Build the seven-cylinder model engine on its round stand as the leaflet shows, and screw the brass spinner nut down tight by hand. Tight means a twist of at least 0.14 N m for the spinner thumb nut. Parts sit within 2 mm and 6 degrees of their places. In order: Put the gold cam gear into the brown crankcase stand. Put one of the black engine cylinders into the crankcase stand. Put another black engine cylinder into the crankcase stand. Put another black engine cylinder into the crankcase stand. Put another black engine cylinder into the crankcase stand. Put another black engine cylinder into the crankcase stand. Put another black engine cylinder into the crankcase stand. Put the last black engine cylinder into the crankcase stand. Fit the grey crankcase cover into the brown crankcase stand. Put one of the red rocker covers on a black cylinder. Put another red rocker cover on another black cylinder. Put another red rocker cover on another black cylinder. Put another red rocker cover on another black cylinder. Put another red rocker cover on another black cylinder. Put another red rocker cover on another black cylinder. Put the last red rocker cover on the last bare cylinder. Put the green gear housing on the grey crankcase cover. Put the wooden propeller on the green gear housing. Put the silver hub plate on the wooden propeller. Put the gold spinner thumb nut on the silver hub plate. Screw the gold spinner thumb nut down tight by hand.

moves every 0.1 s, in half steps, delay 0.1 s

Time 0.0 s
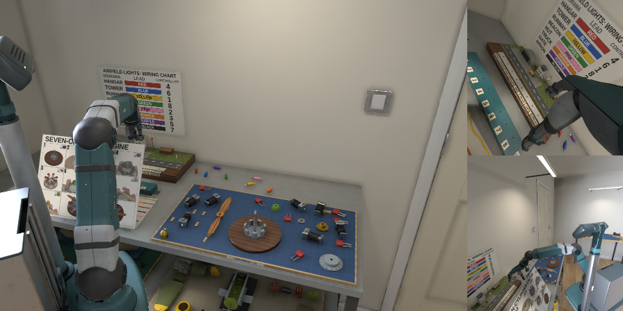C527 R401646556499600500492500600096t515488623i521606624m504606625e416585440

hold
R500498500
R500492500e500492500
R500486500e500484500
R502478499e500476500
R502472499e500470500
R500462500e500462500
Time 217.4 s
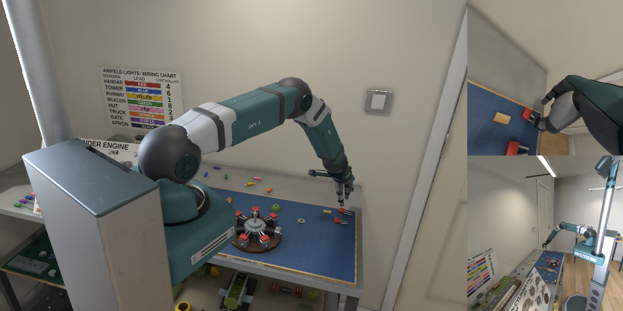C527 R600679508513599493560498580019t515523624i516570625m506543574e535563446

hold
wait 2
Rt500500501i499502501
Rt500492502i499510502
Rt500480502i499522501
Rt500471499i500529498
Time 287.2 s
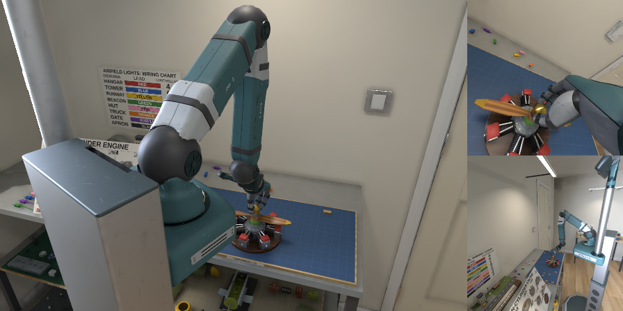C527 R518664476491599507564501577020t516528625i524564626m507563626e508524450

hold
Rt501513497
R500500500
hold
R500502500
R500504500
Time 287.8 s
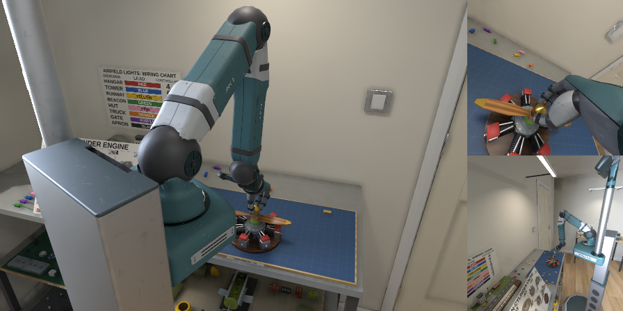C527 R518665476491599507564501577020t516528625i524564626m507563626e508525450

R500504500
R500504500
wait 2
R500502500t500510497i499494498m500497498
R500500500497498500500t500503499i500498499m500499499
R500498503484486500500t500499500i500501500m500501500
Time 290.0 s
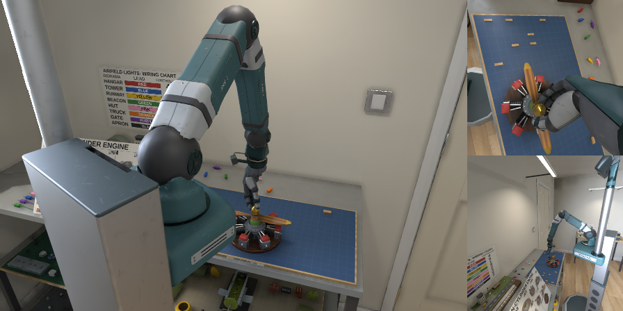C527 R517664478517580442478560577028t515525624i524568626m507569625e502524453

R500504497500504500500t500500499i500502499m499499498
R505504496500526500500t500503498i499502499m499499498
R507504496500548500500
R510502500500560500500t501507499i500495500m500494499
R510502497498564501500
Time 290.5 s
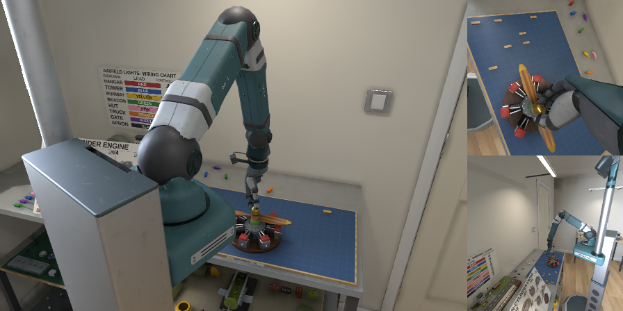C527 R517664478507580440491560579022t515529624i523565625m506567625e503525453

R510502497498564501500
R509502492500568500500i499498499
R511502491500588500500i499498499
R513502487500610500500
R510502484500624500500
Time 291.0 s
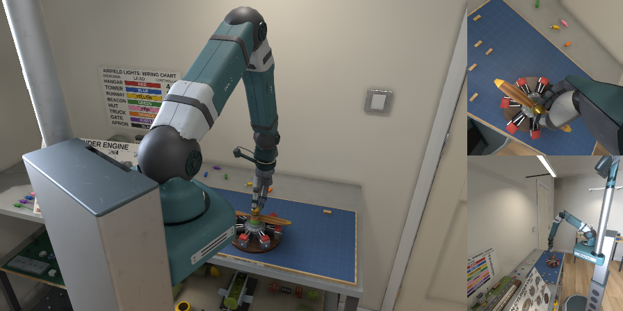C527 R518664478471580447539560570021t515529624i524563625m507566626e507525451

R508502481500626500500
R503502482498622501500
R499502480498618501500
R495502481498618501500
R492502484500616500500
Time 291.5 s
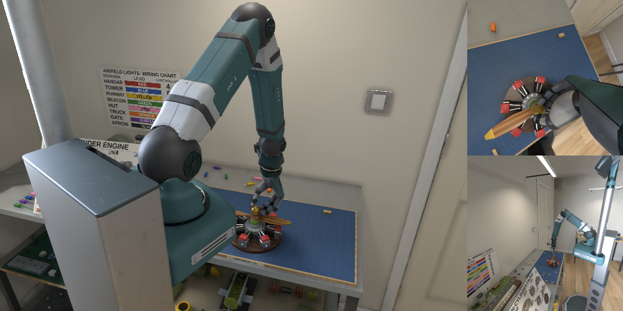C527 R519664477440580494579560508021t515529624i524563625m507566626e510522447

R489502486500612500500
R487502487498610501500
R485504491498608501500
R485502494500606500500
R485502497500604500500
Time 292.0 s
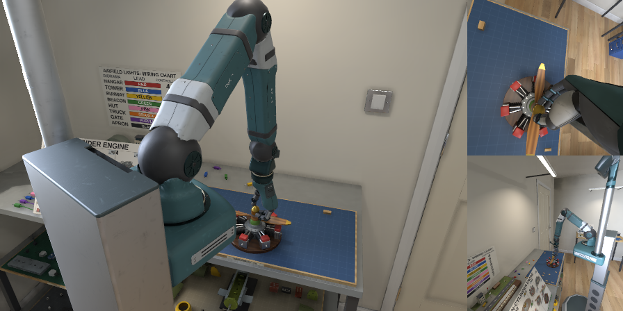C527 R518664475467580550544560433021t515529624i524563625m507566626e508520446

R484502500500602500500
R487502503500584500500
R490502503500560500500
R495502504498532501500
R498502504498512501500
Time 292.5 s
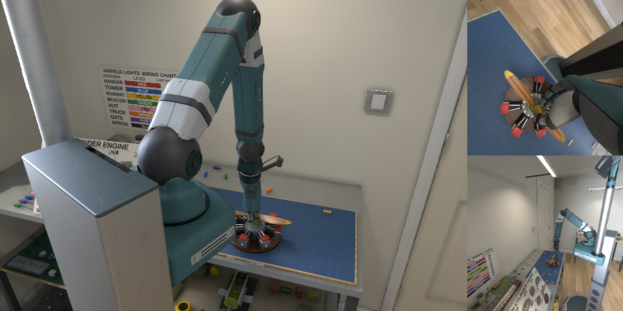C527 R517664474512580559485560422021t515529624i524563625m507566626e502519449

R500502503500502500500
hold
hold
R500500503t500505499i500499500m500496499
R500498503500496500500t500502500m500499500
R503500503500482500500t500499500i500501500m500501500
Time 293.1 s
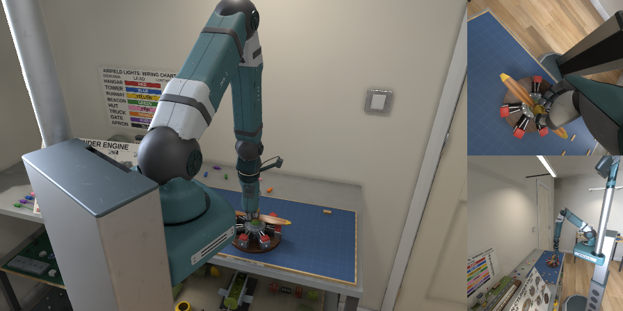C527 R517664474515580558480560422021t515529624i524563625m507566626e502519449

R507500502500460500500t500496500i500503500m500503500
R510500502500434500500t500494500i500505500m500505500
R513500503500414500500t500494500i500507500m500505500
R513500503500402500500i500506500
R513500503500400500500i500503500m500501500
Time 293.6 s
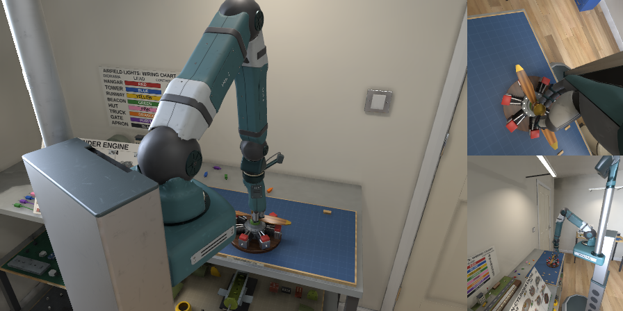C527 R518664475489580559514560421031t515524625i524569626m507571626e505519447

R511500507502398499500
R510500510502396499500i500499500
R509498514500392500500m500499499
R506498513500392500500
R503500513500390500500
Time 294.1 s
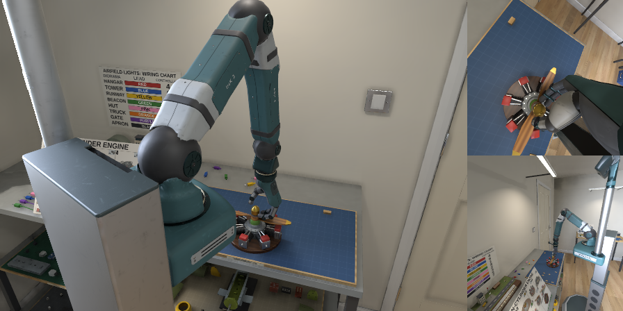C527 R519664476447580528571560463034t515522625i524571625m507572626e510521446

R501500514500388500500
R497500515500384500500
R494500515500382500500
R490500513500380500500
R488500510500380500500
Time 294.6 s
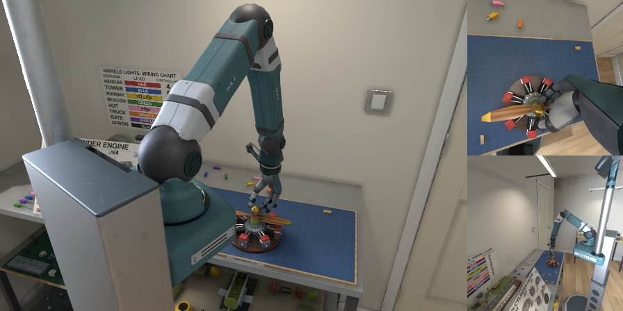C527 R518664477448580470569560540034t515522625i524571625m507571625e509524448

R486500509500378500500
R485500504500378500500
R484498500500378500500
R485498497500378500500
R485500494500380500500
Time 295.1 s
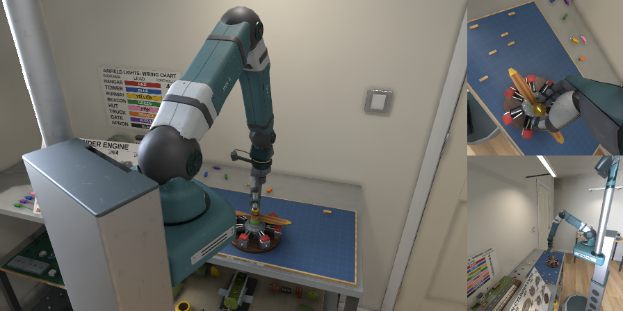C527 R517664478501580440498560580034t515522625i524571625m507571625e504525452

R486500493500380500500
R490500490500382500500
R491500486500382500500
R493500485500384500500
R496500485500386500500
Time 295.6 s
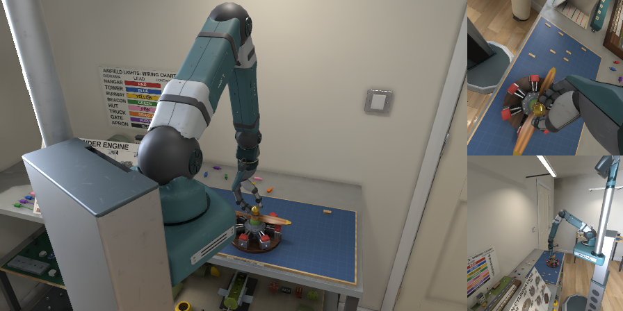C527 R516664477553580472430560538034t515522625i524571625m507571625e498523453

R500498487500388500500
R504500486500390500500
R506500485498394501500
R507500486498400501500
R506498492500418500500
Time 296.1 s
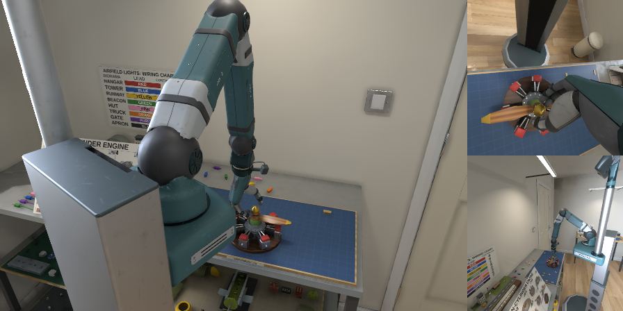C527 R516664476556580524426560469034t515522625i524571625m507571625e497520452

R506500495500440500500
R503500497500468500500
hold
hold
R500500500500500500500
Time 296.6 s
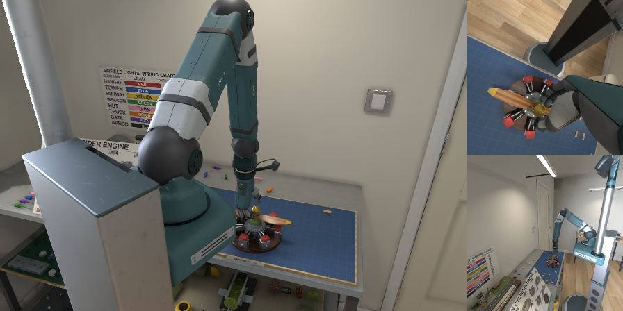C527 R516664475535580549453560435034t515522625i524571625m507571625e499519450

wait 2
R500502500t500507500i500494500m500495500
Rt500513500i500488500m500489500
R500504500i500488500m500489500
R500504500500504500500t500502499i500499499m499499499
R500502503500520500500t500505497i499500498m499499498
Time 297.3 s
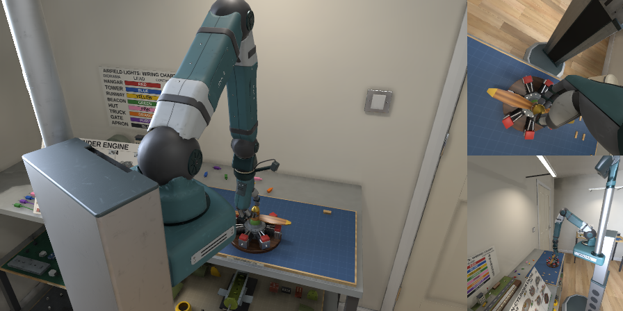C527 R516664475535580548453560435020t515529625i524563626m507566626e499519450

R498502507500540500500
R495502509500568500500t501510498i499496500m500495500
R493502511500590500500t502508499m500495500
R495502512502602499500t502509499i500496500
R497502515502608499500
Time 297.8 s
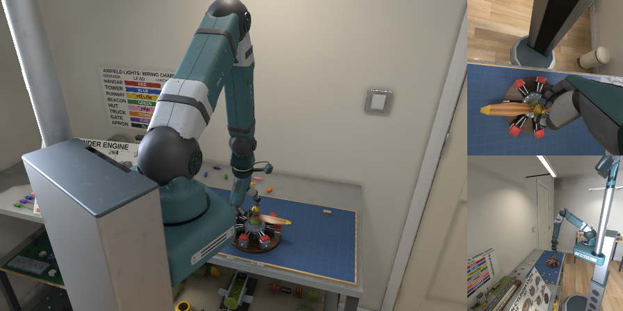C527 R516664475553580528430560461020t514529624i524563625m506566625e497520452

R501502517500610500500t502510498m500495498
R505502516500612500500
R509502514500614500500
R510502512502618499500
R513504510500620500500
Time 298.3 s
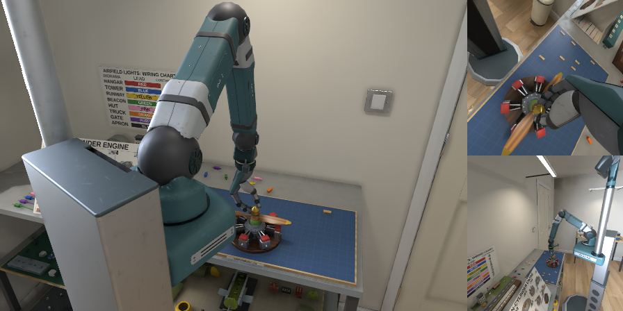C527 R516664477554580472429560536019t514530625i524562625m506566626e498523454

R516504507500620500500
R517502505500622500500
R518502500502622499500
R517502496500624500500
R516502492500622500500
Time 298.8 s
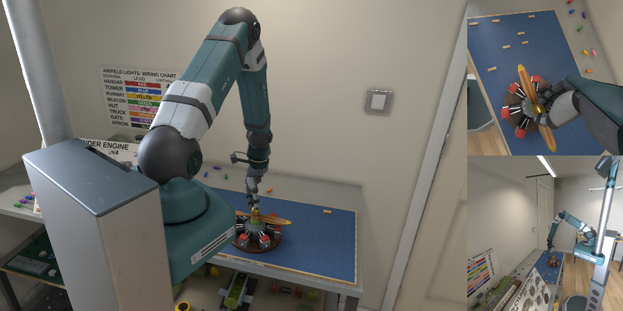C527 R517664478502580440497560580019t514530625i524562625m506566625e504525453

R514504489500622500500
R511502486500622500500
R509502482500620500500t504510497i499497499m500494498
R506502482500618500500
R503504482500616500500
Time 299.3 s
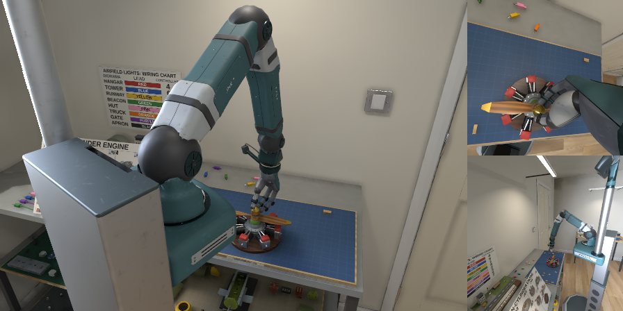C527 R519664477448580470569560541019t514530625i524562625m506566625e509524449

R499504483498616501500
R495502484498612501500
R493502485498610501500
R490502488500608500500
R488502489500606500500
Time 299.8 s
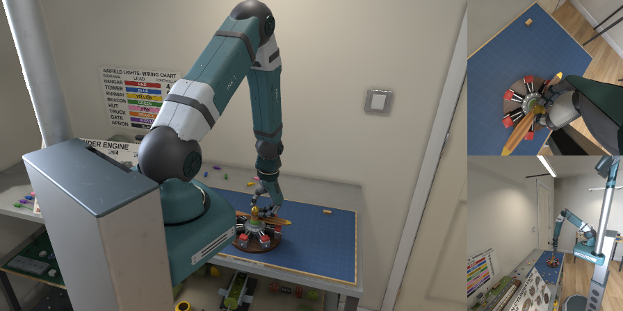C527 R519664475446580527571560464019t515530624i524562625m507566625e510521446

R485502491500602500500
R485502494498602501500
R485502497498600501500
R486502501500596500500
R488502502500580500500
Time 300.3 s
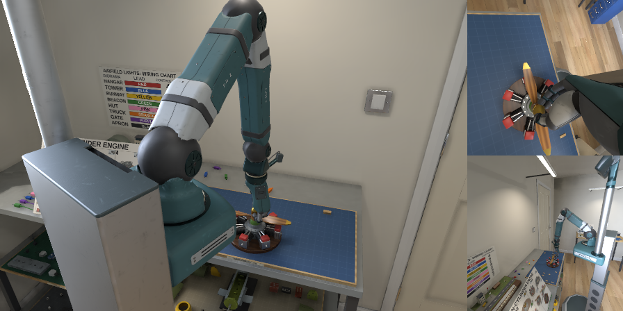C527 R517664474489580559515560421019t516530624i524563625m507566625e505519447

R493502504500556500500
R497502503500530500500
hold
R500502503500502500500
hold
